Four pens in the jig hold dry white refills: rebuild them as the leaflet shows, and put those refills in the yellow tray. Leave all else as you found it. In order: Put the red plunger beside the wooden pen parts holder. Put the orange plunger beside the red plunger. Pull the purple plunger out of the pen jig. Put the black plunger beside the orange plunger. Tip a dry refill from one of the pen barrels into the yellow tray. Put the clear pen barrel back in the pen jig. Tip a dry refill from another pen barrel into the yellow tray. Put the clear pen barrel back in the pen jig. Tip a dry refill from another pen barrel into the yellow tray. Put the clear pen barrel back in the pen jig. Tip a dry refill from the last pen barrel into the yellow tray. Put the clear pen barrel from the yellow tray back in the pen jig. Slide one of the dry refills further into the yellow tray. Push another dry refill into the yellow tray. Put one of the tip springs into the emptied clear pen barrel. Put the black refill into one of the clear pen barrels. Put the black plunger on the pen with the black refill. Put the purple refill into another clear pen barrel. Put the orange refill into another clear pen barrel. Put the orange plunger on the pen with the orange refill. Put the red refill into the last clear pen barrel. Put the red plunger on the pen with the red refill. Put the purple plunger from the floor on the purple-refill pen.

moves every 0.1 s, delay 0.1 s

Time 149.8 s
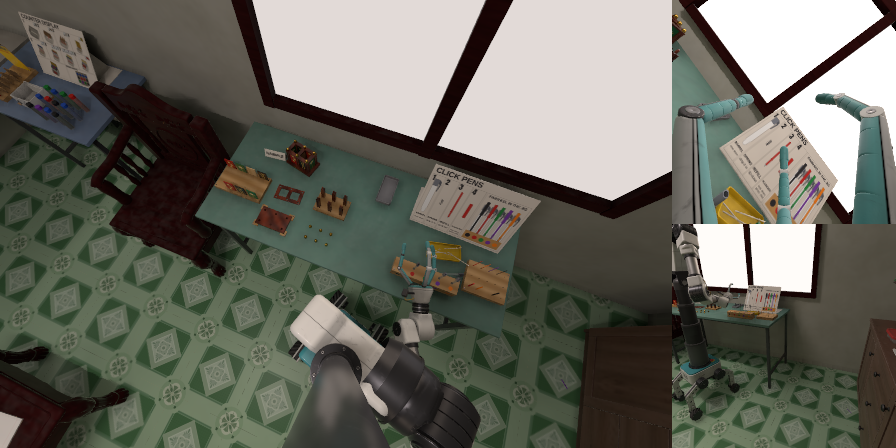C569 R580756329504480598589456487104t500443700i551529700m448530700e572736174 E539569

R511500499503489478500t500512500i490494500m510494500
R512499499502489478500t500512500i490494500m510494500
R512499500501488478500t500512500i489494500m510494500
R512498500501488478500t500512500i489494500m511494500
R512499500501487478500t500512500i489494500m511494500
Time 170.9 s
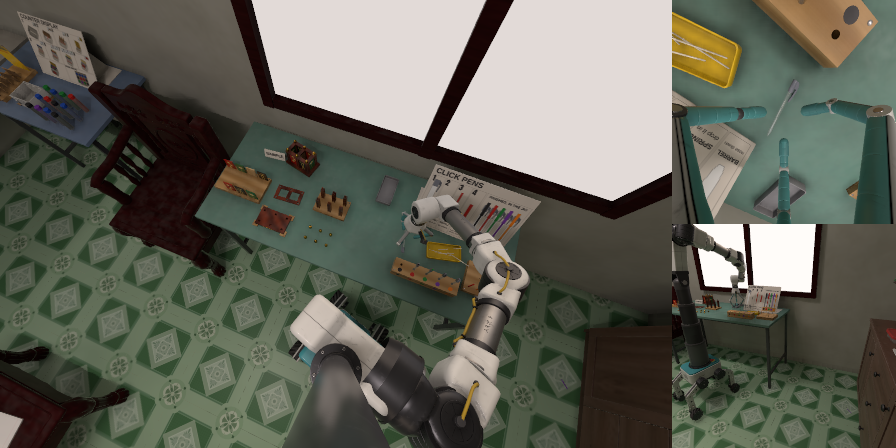C569 R579805354500600500403500524051t500468674i528516678m472516679e607687282 E539569

Rt500511497i492495494m508495493
Rt500506500i495497499m506497499
Rt500503500i496497500m505497500
Rt500502499i498499499m502499499
R499504500500499500500t500505498i496498498m503498498
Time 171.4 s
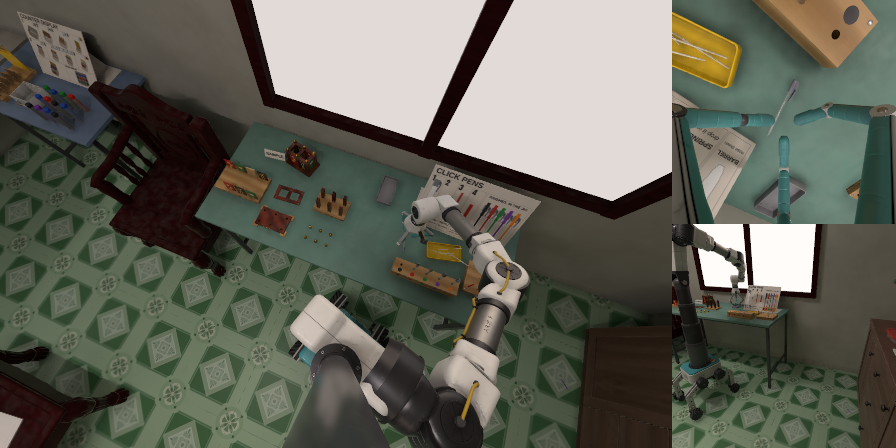C569 R579805354500600500403500524028t500480668i518510667m483510668e607687282 E539569

R499514499500498500500t500501500i499500500m501500500
R498524499500496500500t500498501m500500501
R498532499500495500500
R498532499501495500500t500499500
R498529499501496500500
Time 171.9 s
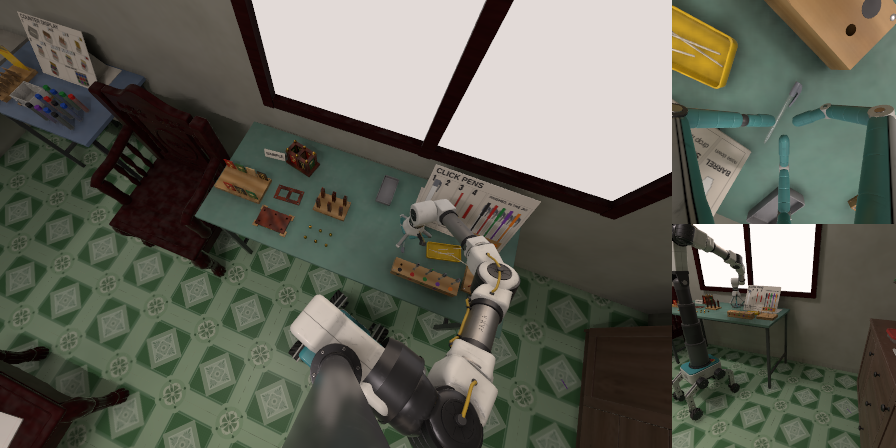C569 R579813353500600499402500520026t500480667i517510667m484510667e604691282 E539569

R498521499501497499500
hold
hold
hold
hold
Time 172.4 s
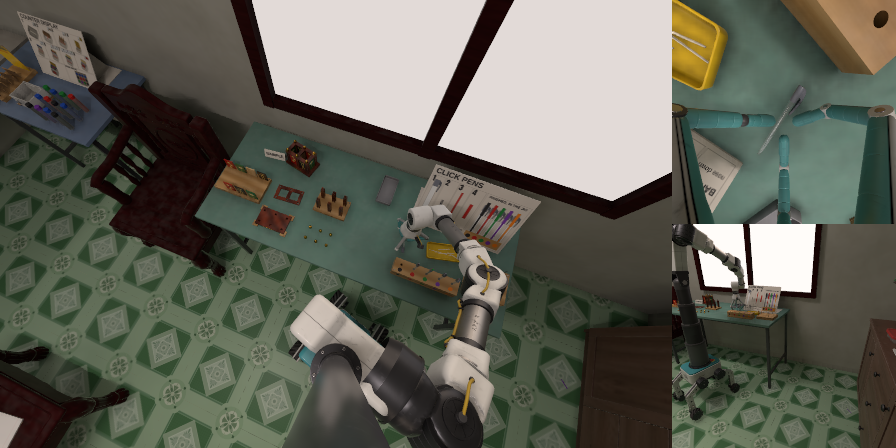C569 R579820353500600500401500516026t500481667i517510667m484510667e599697282 E539569

hold
hold
R500499500
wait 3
R499505501
R499511501
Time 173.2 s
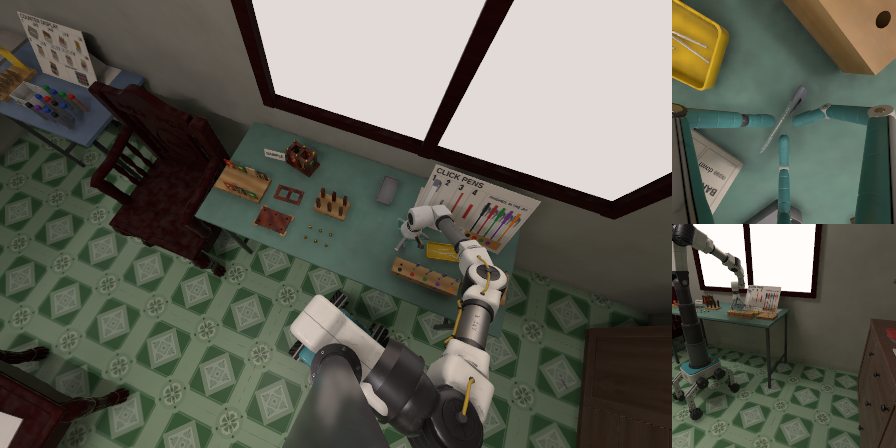C569 R579820353500600500401500517026t500481667i517510667m484510667e599697282 E539569

R499514501
R499511501500500500500
R498507500
hold
R499501500500500500500i501500502
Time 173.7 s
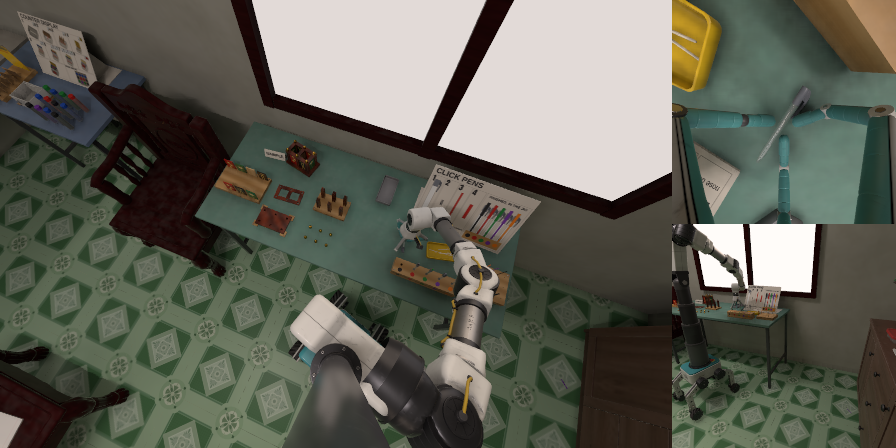C569 R579825354500600500401500516026t500481667i516510667m484510667e596700283 E539569

Rt500502500i498499501m502499500
Rt500504500i496498500m504497500
R499499499t500505500i495497500m504497500
Rt500505500i496497500m504498500
Rt500504500i496497500m504498500
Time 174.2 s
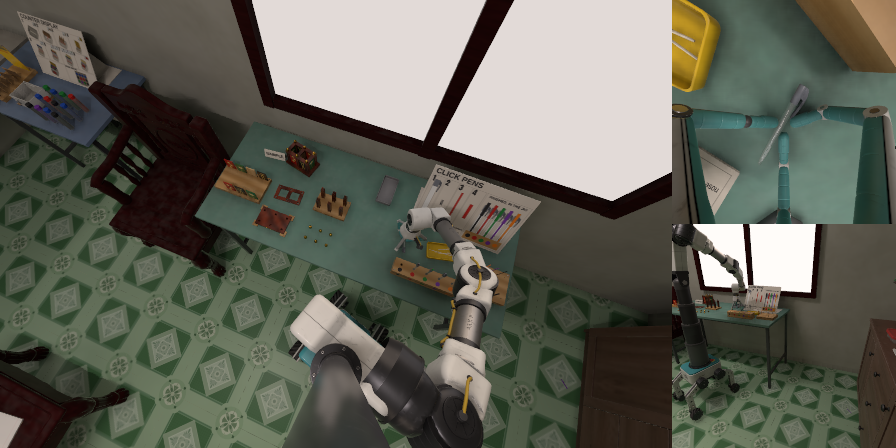C569 R579825354500600500401500516016t500485667i513508668m487507667e595701283 E539569

Rt500499500i496497500m504498500
Ri496497500m504497500
Ri500500499m505497500
Ri501501500m504497500
Rm505497499
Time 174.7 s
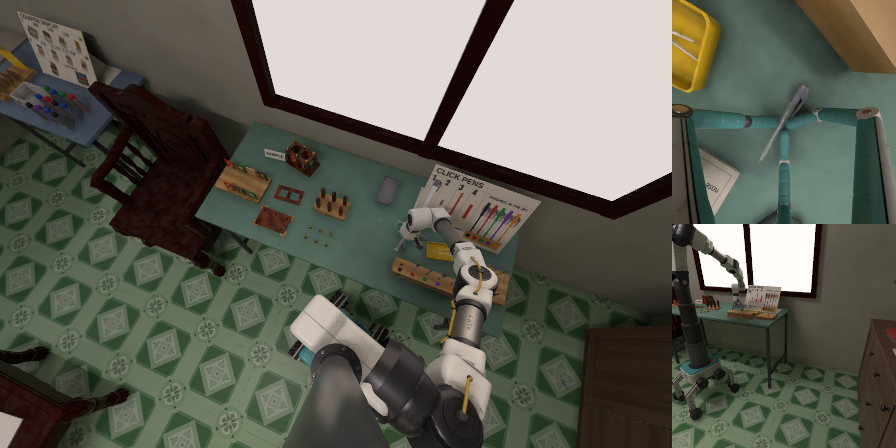C569 R579825354500600500401500517010t500485667i509505667m493505668e596701283 E539569

Ri499499500m501498499
Rt500503499i496497498m503497497
Rt500504498i495497497m504497496
Rt500505498
Rm504497498
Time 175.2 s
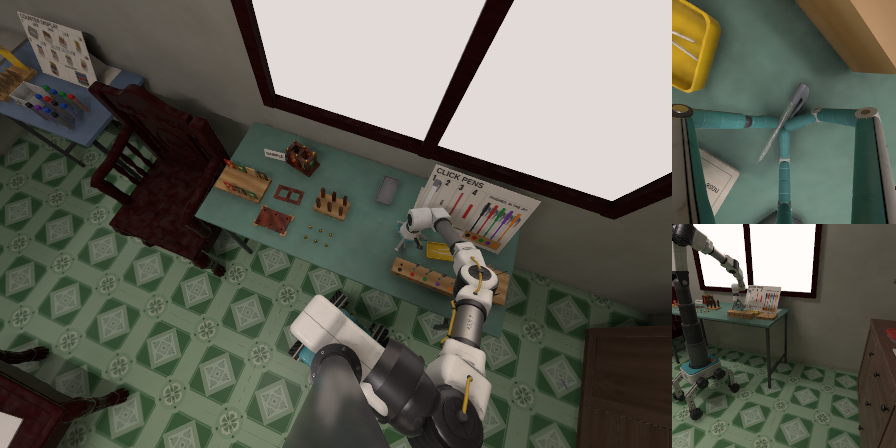C569 R579825354500600500401500516006t500485667i506504666m495504667e596701283 E539569

Ri497498499
hold
Rm503496498
hold
R499498500
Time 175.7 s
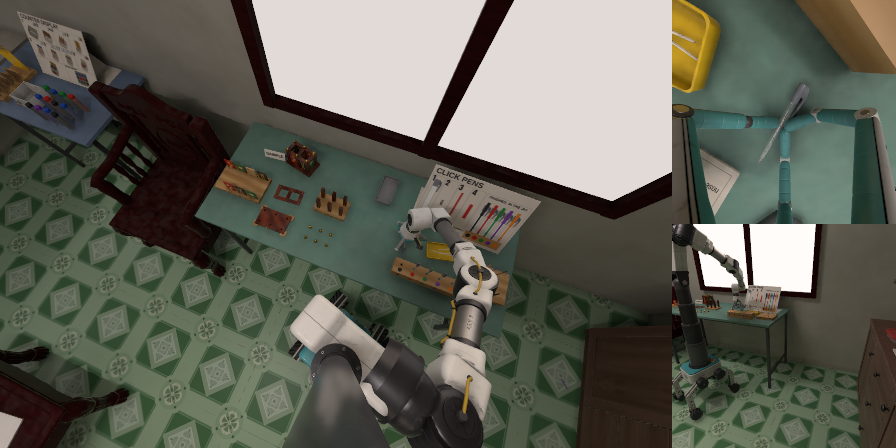C569 R579825354500600500401500517006t500486667i506504666m496504667e596701283 E539569

R499496500
R499493500
R499491500
R499489500
R498487499
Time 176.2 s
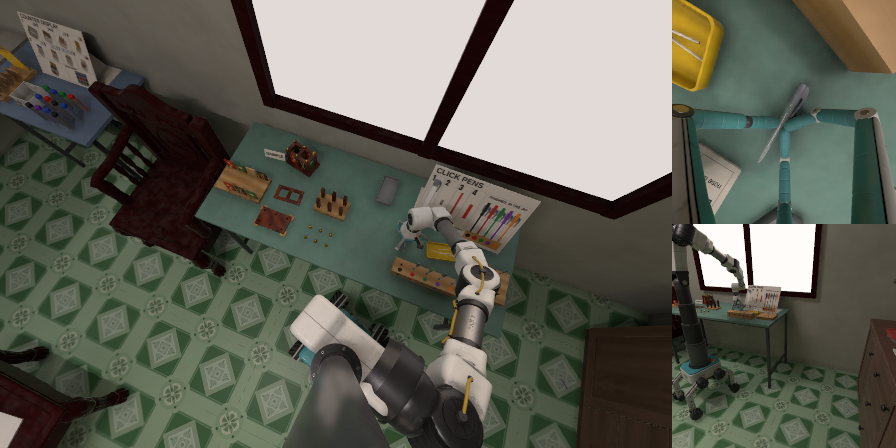C569 R579823354500600500401500516005t500486667i506504666m496504667e597700283 E539569

R499485499
R498484499
R499483500
R499484500
R499488500
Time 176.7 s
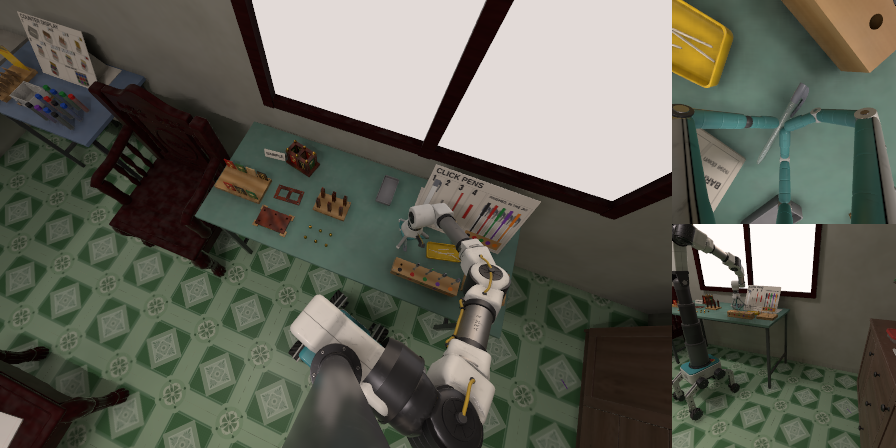C569 R579817354500600500401500517005t500486667i506504666m496504667e600696282 E539569

hold
hold
hold
hold
R499486499500501501500
R499472499501503503500
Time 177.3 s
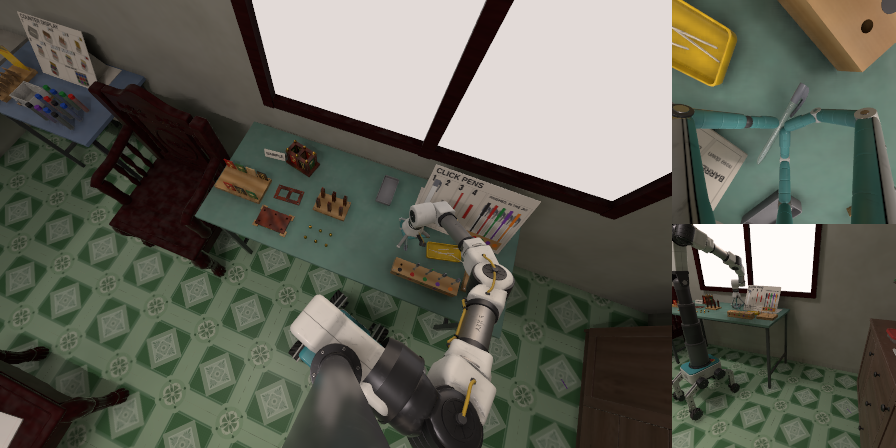C569 R579815354500600500401500517005t500486667i506504666m496504667e602694282 E539569

R500453500501504505500
R500441499501505506500
R500432499501506507500
R500430499501508508500
R501435497502510511500e531471479
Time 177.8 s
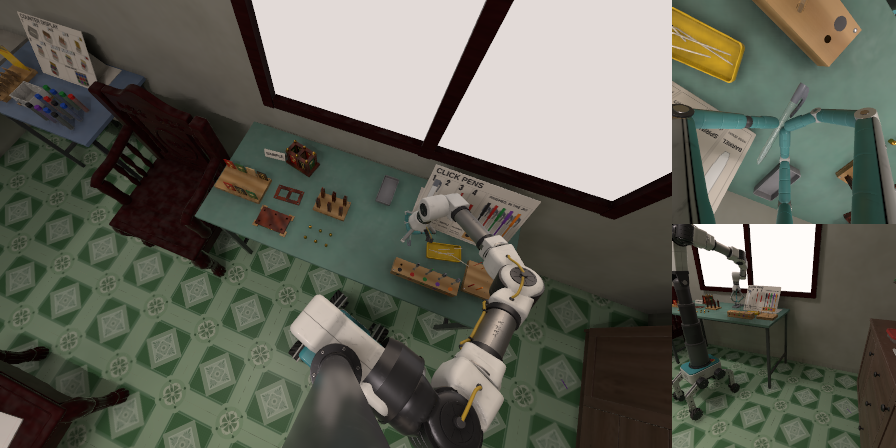C569 R579794354493600502403492523005t500486667i506504666m496504667e612684278 E539569

R501444496502513514500
R502460493503515517500
R501474492503516518500
R501487490503516518500
R500494491503516518500
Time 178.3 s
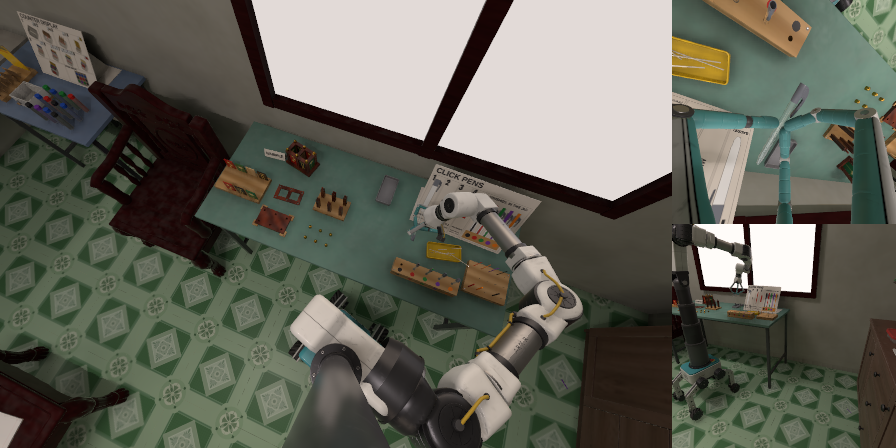C569 R579774352473596510414471541005t500486667i506504666m496504667e625676266 E539569

R500498491503516518500
R500499490503517518500
R501499490503517518500
R500499490503517519500
R500499490503516519500
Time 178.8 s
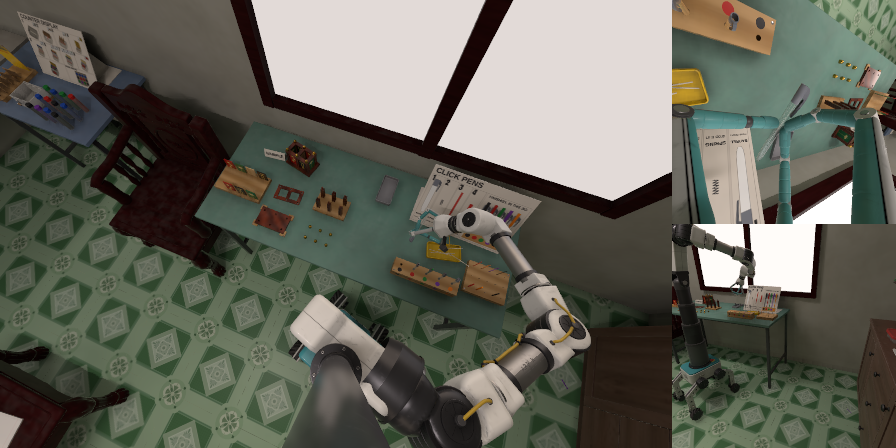C569 R578773349453585523436449558005t500486667i506504666m496504667e630684251 E539569

R499499490503517518500
R500499490503517518500
R499499489503517518500
R499500489503517518500
R498500489503517518500
